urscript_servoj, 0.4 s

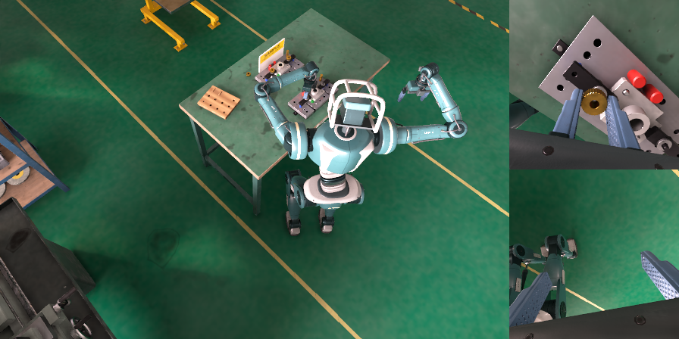R joints 40 101 -5 118 -64 116 -151, 269 -420 266, 0 0 -100, 0 -100 0, 110. L joints 95 28 -89 97 -85 93 137, 457 84 115, 0 0 -100, 93 -37 0, 29. Torso joints 323. Base. Camera -775 477 1668, 44 -3 -90, -7 -100 0
servoj([0.6962, 1.7604, -0.0890, 2.0539, -1.1183, 2.0264, -2.6284]) # right
rq_move(0) # right
servoj([1.6633, 0.4881, -1.5482, 1.6929, -1.4828, 1.6294, 2.3950]) # left
rq_move(188) # left
set_torso([0.323])
set_base([0.000, 0.000, 0.0000])

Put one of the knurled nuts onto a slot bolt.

servoj([0.6989, 1.7603, -0.0916, 2.0536, -1.1179, 2.0261, -2.6290]) # right
servoj([1.6455, 0.4560, -1.5602, 1.6686, -1.5004, 1.6113, 2.4309]) # left
rq_move(254) # left
